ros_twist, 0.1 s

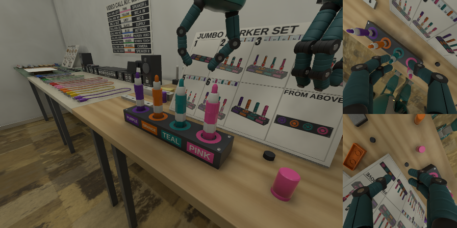R 496 18 168, 0 0 -100, -84 55 0, 35, tips 0 -27 146, 12 26 147, -12 26 147. L 451 213 187, -7 21 -98, 52 -83 -21, 35, tips 0 27 145, 12 -28 147, -12 -23 146. Base. Head 40 25. Camera 174 59 206, 70 58 -42, 64 -77 0

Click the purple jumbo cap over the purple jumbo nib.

right_twist: {linear: {x: 0.000, y: 0.000, z: 0.000}, angular: {x: 0.00, y: 0.00, z: 0.00}}
right_gripper: {position: 0.035}
right_thumb: {thumb_x: 0.000, thumb_y: 0.000, thumb_z: 0.000}
right_index: {index_x: 0.000, index_y: 0.000, index_z: 0.000}
right_middle: {middle_x: 0.000, middle_y: 0.000, middle_z: 0.000}
left_twist: {linear: {x: 0.126, y: 0.222, z: 0.009}, angular: {x: -0.18, y: 0.03, z: -0.17}}
left_gripper: {position: 0.042}
left_thumb: {thumb_x: 0.000, thumb_y: 0.000, thumb_z: 0.000}
left_index: {index_x: 0.000, index_y: 0.000, index_z: 0.000}
left_middle: {middle_x: 0.000, middle_y: -0.019, middle_z: 0.008}
cmd_vel: {linear: {x: 0.000, y: 0.000}, angular: {z: 0.00}}
head: {pan: 0.00, tilt: 0.00}
